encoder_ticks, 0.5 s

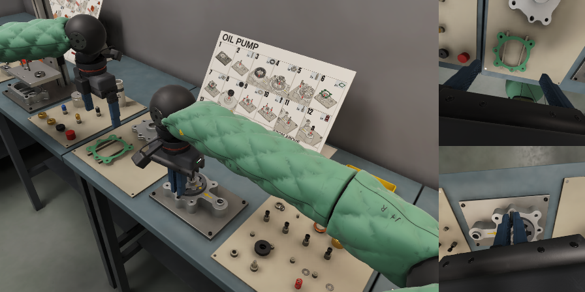R joints 95 29 -89 118 -85 90 -101, 618 27 850, 0 1 -100, -16 99 1, 7. L joints 94 65 -81 121 98 -100 57, 640 328 908, -1 0 -100, 0 -100 0, 108. Torso joints 460. Base. Camera 251 -380 1388, 62 50 -61, 64 -77 3
3132,2381,1031,3387,1081,3074,905,7,3120,2786,1121,3423,3159,913,2693,108,460,0,0,2048

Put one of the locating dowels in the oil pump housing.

3132,2378,1027,3387,1078,3079,906,0,3120,2786,1121,3423,3159,914,2693,108,460,0,0,2048
